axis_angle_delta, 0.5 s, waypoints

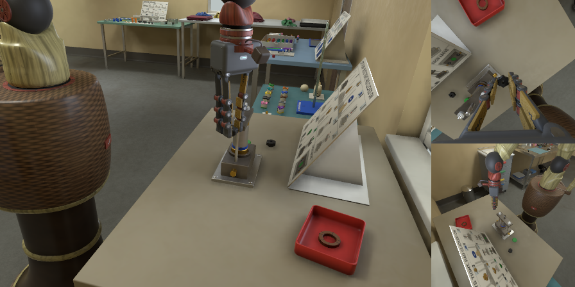R 557 -250 981, 0 0 -100, -84 -55 0, 27. Base. Camera 495 -913 1263, 4 89 -44, 100 -3 3

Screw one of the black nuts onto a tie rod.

position: 1.8 6.3 3.9; rotation: 0.00 0.01 1.00 24.1; gripper: 1.9
base: 0.0 0.0 0.0
